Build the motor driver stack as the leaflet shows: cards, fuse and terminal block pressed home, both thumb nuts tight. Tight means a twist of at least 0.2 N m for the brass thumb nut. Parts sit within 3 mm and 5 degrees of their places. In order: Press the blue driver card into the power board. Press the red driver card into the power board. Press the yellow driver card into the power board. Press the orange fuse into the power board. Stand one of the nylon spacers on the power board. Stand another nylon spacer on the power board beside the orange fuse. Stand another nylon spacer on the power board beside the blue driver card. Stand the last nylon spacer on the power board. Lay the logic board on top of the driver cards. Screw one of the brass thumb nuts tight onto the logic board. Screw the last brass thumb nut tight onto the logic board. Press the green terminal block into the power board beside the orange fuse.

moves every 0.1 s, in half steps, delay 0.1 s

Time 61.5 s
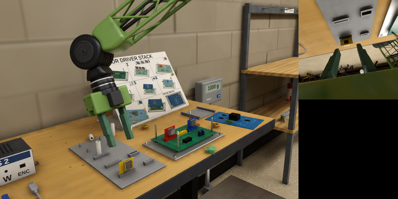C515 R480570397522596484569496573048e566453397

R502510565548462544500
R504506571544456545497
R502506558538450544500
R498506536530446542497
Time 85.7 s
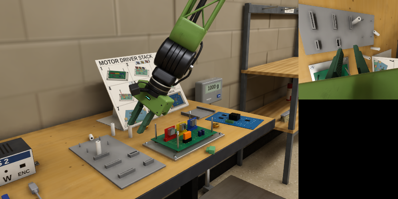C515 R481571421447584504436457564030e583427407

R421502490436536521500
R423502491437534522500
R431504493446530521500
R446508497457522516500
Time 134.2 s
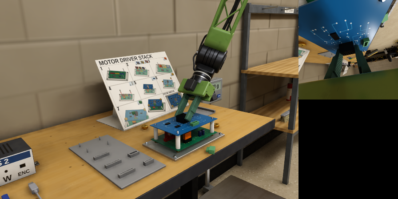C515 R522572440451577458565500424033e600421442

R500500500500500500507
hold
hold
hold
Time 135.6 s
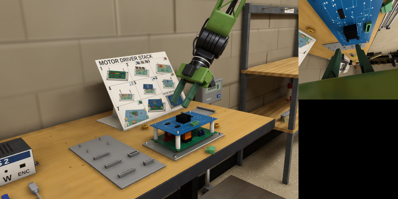C515 R517560444446580474563517424040e606411434

R471520538548504498500
R474522536543502492497
R479520529536502489500
R481518526531502488500
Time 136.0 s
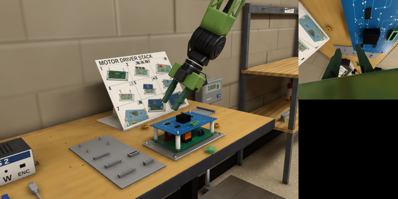C515 R511564451448585501562539432038e601413427

R481518526527500486500
R477518526526500484500
R476516529522500482500
R476516529518500480500
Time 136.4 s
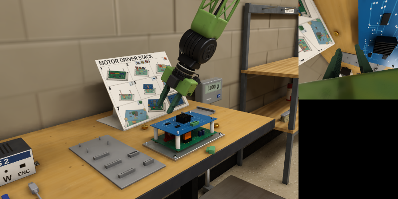C515 R507568457456588518567545440037e596417424

R476518529515500477497
R473520531513500474500
R472524532509498471500
R474526536501496470500
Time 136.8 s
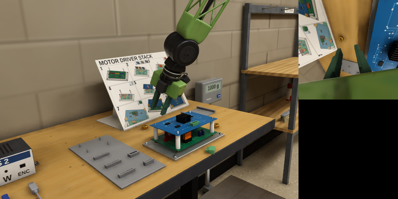C515 R502572463472592527574538445034e589426424

R473526534492496469500
R470528531484494470500
R470532526474490474500
R471530521472488481500
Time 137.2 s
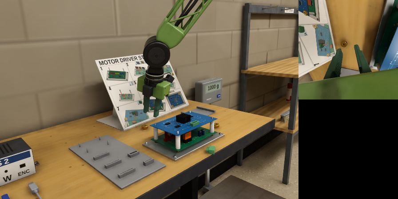C515 R496578470493598518583516446034e581440431

R474526516475488489500
R483522510481492494500
R492518506489496498500
R497516502
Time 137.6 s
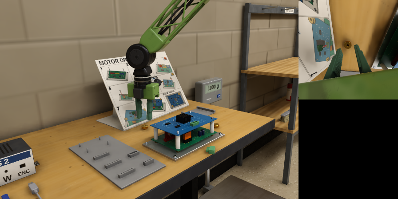C515 R491583472500600501587500451034e577451438

R498510501498500501500
hold
hold
hold
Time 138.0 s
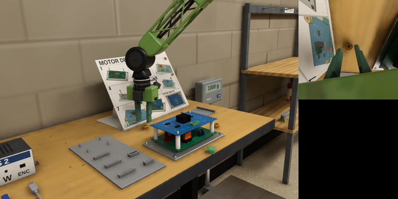C515 R491585473500600500587500451034e577452438

hold
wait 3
R500510500
R502522499
R500530497
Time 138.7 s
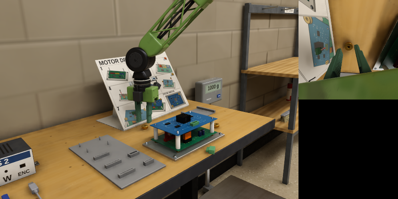C515 R491587473500600500587500451034e576453439

R500532497
R500526500
R500516500
R500504500
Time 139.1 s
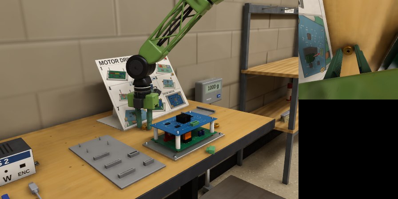C515 R491592472500600500587500451034e575456439

hold
R500500500500500500466
R500500500
hold
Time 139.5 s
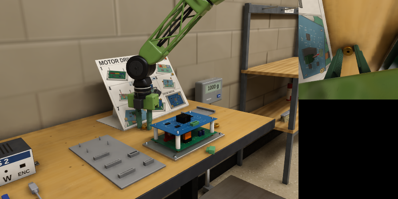C515 R491592472500600500587500451025e575456439

hold
hold
hold
R503494500500498500500
R504486499500496500500
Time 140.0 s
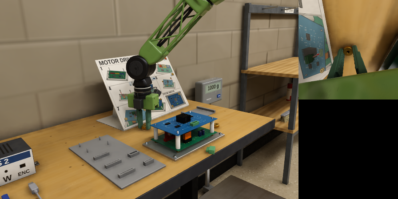C515 R491592472500600500587500451025e575456439

R517474496500486500500
R530466494502474499500
R550454491500460500500
R565448488499448498500
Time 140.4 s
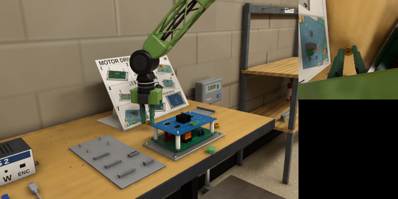C515 R497585471500600500595500468025e579447438

R578446486499438498500
R582448484500432500500
R583446483500430500500
R583446483500430497500
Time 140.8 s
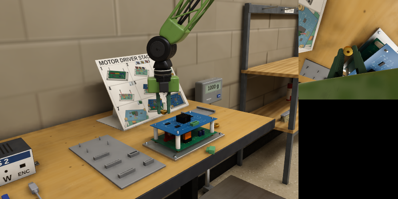C515 R514574468499600500599501516025e591429436

R582452484500434497500
R576456486499440498500
R562468488499450498500
R543482492499462498500
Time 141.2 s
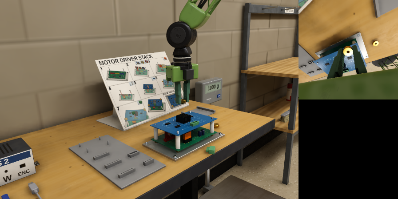C515 R530565465500600500582500557025e601416434

R525498494500478500500
R513506498500490500500
R503510500
R500508500
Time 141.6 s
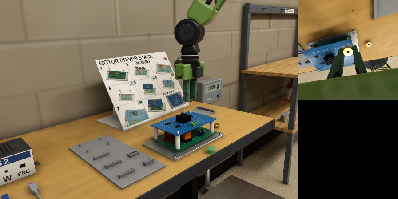C515 R534565464500600500575500566025e603414434

R500502500
hold
hold
hold
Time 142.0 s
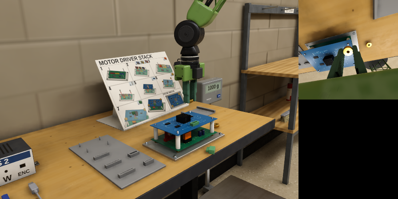C515 R534566464500600500576500565025e602414434

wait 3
R499510498
R499520498
R500532500
R502534499
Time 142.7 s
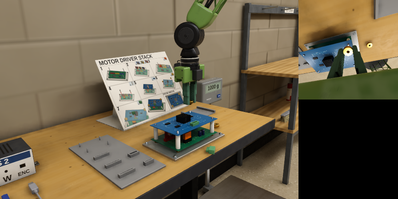C515 R534569464500600500576500565025e601417434

R500528500
R500518500
R500508500
R500506500
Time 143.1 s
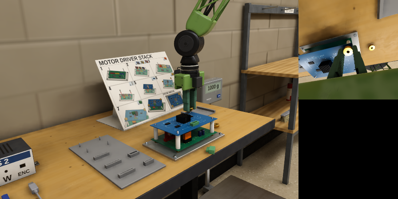C515 R534574464500600500576500565025e599419435

hold
hold
R500502500500536500500
R500502500500570500500
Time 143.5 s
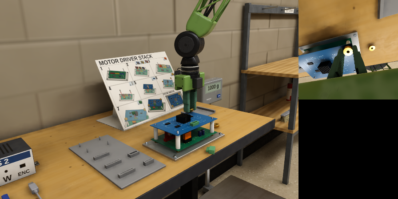C515 R534574464500600500582500558024e599419435

R500502500500584500500
R500502500500584500500
R500502500500584500500
R500502500500584500500
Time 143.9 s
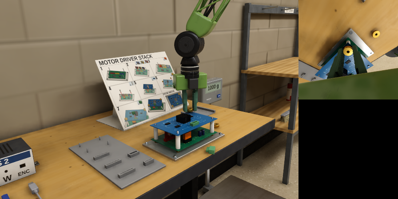C515 R534574464500600500600500501024e598419435

R500502500500584500500
R500502500500586500500
R502502499500586500500
R502502499500584500500
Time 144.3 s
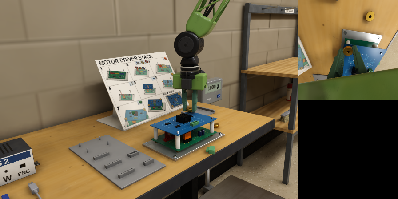C515 R534574464500600500582500442024e598419435

R502502499500584500500
R502502499500586500500
R502502499500586500500
R502502499500584500500
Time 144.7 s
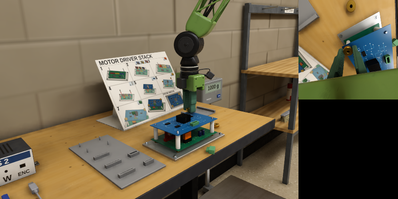C515 R533574464500600500533500406024e598419435

R502502499500584500500
R503502498500584500500
R503502498500584500500
R503502498500586500500
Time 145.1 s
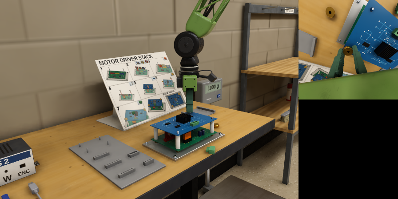C515 R533574464500600501473501404024e598419435

R503502498499586498500
R502502496497584500500
R502502496500584500500
R502502496500584500500
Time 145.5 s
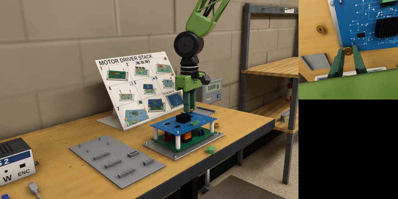C515 R534574465500600501422500437024e598420435

R502502496498584501500
R502502496497586500500
R502502496497586500500
R502502496500584500500
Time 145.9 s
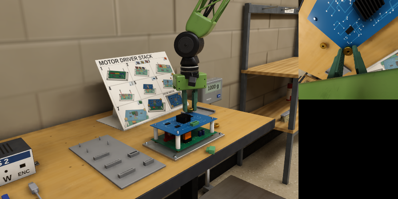C515 R534574465500600500400500495024e598420435

R500502497500584500500
R499502496500584500500
R499502496498586501500
R499502496498586501500
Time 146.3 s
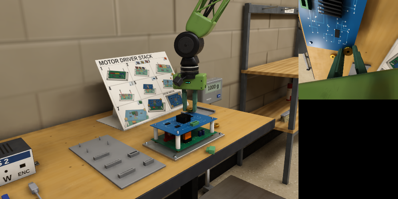C515 R534574465500600500415500553024e598420435

R500502497500584500500
R499502496500584500500
R499502496498584501500
R498502497498584501500
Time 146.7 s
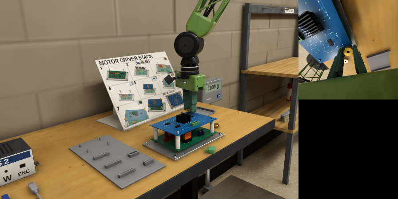C515 R534574464500600500462500592024e598420435

R499502498500584500500
R499502498500586500510
R498502497500564500508
R499502498500530500500
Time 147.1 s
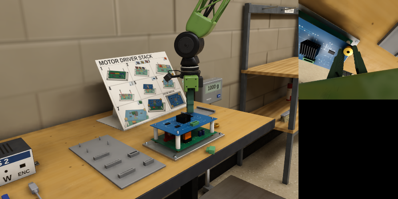C515 R534575464500600500517500599032e598420435

hold
hold
R500500500500478500500
R499500498500446500500
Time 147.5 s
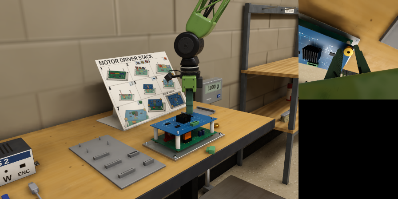C515 R534575464500600500515500599033e598420435

R500500500500424500500
R500500500500418500500
R500498500500418500500
R500498500500418500500
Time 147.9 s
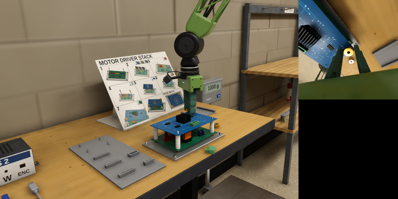C515 R534574464500600500458500591033e598420435

R500500500500418500500
R500502500500418500500
R500500500500418500500
R500500500500418500500
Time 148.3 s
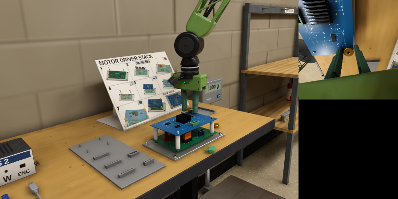C515 R534574464500600500414500550033e598420435

R500500500499416498500
R500500500499416498500
R500500500500418500500
R500500500500418500500
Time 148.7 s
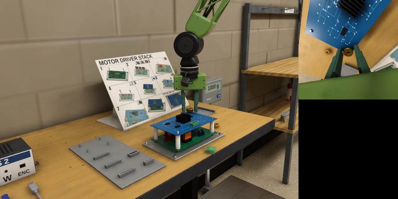C515 R534574464500600500400500491033e598420435

R500500500500418500500
R500500500500418500500
R502500499500418500500
R500500500500418500500
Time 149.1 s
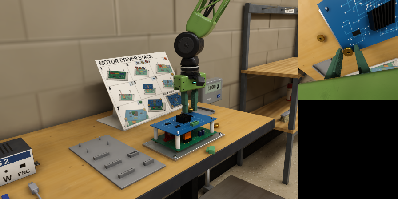C515 R534574464500600500423500436033e598420435

R500500500500418500500
R500500500500418500500
R500500500500418500500
R500500500500418500500
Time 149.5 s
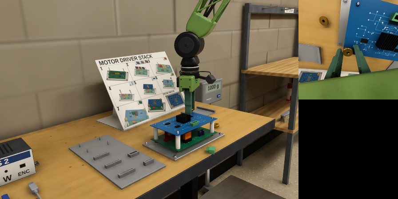C515 R534575464500600500474500403033e598420435

R500500500500418500500
R500500500500416500500
R500500500500416500500
R500500500500418500500
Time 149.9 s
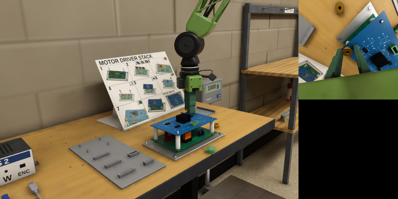C515 R534574464500600500534500406033e598419435

R500500500500418500500
R500500500500418500500
R500500500500418500500
R500500500500418500500
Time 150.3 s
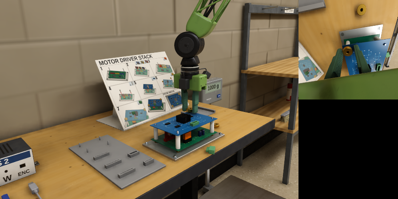C515 R534574464500600500582500443033e598420435

R500500500500418500500
R500500500500418500500
R500500500500418500500
R500500500500418500500
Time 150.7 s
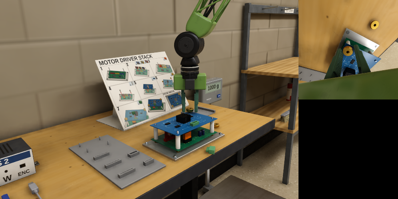C515 R534574464500600500600500500033e598420435

R500500500500416500500
R500500500500436500500
R500500500500468500500
hold
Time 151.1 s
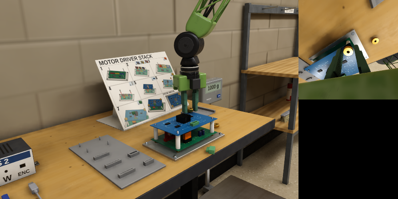C515 R534574464500600500590500543033e598420435

hold
R500500500500502500468
hold
hold
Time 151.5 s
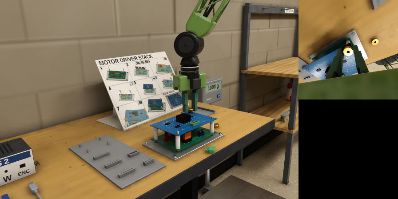C515 R534574464500600500590500543025e598420435

hold
hold
hold
R500500500500534500500
R500500500500568500500
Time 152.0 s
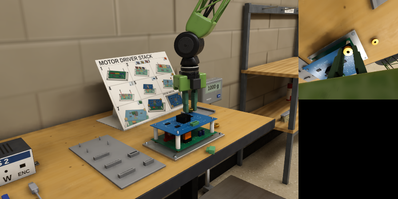C515 R534574464500600500594500534024e598420435

R500500500500582500500
R500500500500582500500
R500500500502582499500
R500500500502582499500
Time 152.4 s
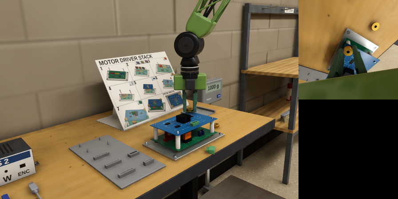C515 R534575464500600500597500475024e598420435

R500500500500582500500
R502500499500582500500
R502500499500582500500
R502500499500582500500
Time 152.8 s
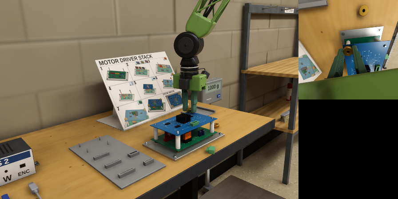C515 R534575464500600500565500424024e598420435

R502500499500584500500
R502500499500584500500
R502500499500582500500
R503500498500582500500
